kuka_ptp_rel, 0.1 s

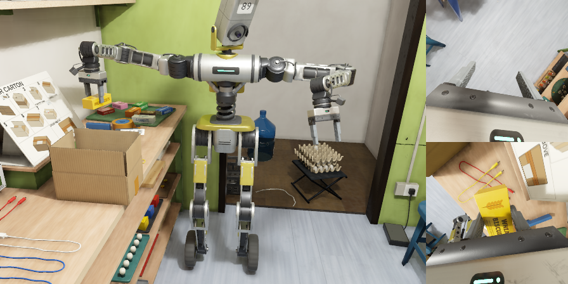R joints 73 111 -60 104 100 -102 14, 246 -548 260, 0 0 -100, -31 -95 0, 54. L joints 46 87 -46 124 67 -80 63, 406 399 180, 39 17 -91, 42 -91 1, 90. Torso joints 439. Base. Camera 1668 66 675, -92 -7 -38, -8 100 1

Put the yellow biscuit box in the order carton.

R: GRIP(48.2)
SET_base({forward 0.0, left 0.0, turn_left 2.90})
